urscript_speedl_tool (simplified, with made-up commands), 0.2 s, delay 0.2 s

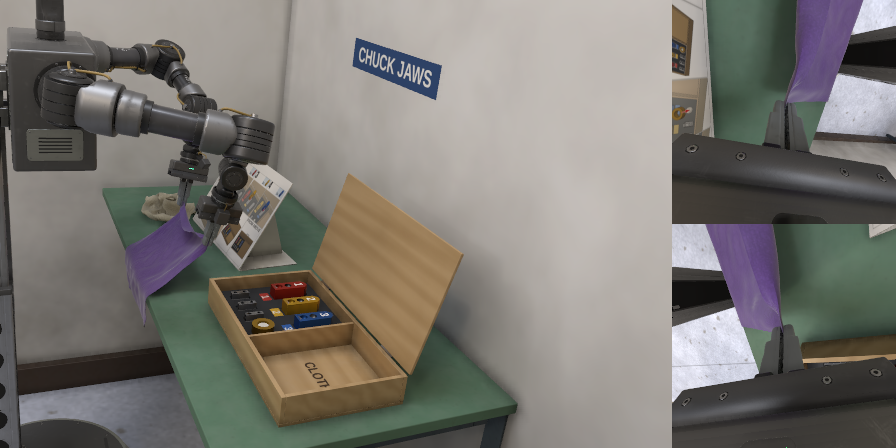R -259 733 1706, -27 96 6, 88 22 41, 2. L -386 733 1981, -12 96 -25, -89 -21 -41, 2. Base. Camera 880, 4 35 93, 99 -12 0

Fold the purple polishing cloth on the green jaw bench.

right: speedl(in_tool([-0.002, 0.038, 0.008, -0.05, 0.01, -0.01]), a=5)
right: rq_move(255)
left: speedl(in_tool([-0.003, -0.038, 0.008, 0.05, 0.01, 0.01]), a=5)
left: rq_move(245)
set_base([0.000, 0.000, 0.00])
